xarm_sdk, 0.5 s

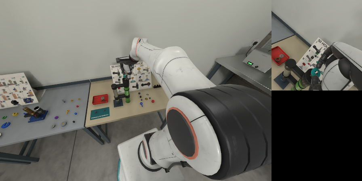R 551 -14 1080, 0 10 -100, 100 7 0, 14, tips 24 41 155, 25 88 156, 9 64 89, -15 61 80, -31 59 73. Base. Head -23 48. Camera 14 126 1521, 62 -26 -74, -39 -92 0
arm.set_servo_cartesian([551.4, -14.1, 1080.5, 179.8, -5.7, 94.1])
arm.set_gripper_position(88)
arm.move_thumb(24.1, 40.7, 155.1)
arm.move_index(25.0, 88.2, 156.3)
arm.move_middle(8.9, 63.9, 89.4)
arm.move_ring(-14.7, 61.0, 79.7)
arm.move_little(-31.2, 58.9, 72.5)
base.move(0.0, 0.0, 0.0)
head.move(-22.8, 47.5)

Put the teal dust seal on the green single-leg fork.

arm.set_servo_cartesian([551.5, -14.7, 1067.9, 180.0, -3.1, 94.2])
arm.set_gripper_position(0)
arm.move_thumb(24.4, 45.9, 153.2)
arm.move_index(25.7, 83.7, 154.5)
arm.move_middle(8.9, 64.0, 89.4)
arm.move_ring(-14.6, 60.7, 79.5)
arm.move_little(-30.2, 58.2, 72.6)
base.move(0.1, 0.0, 0.0)
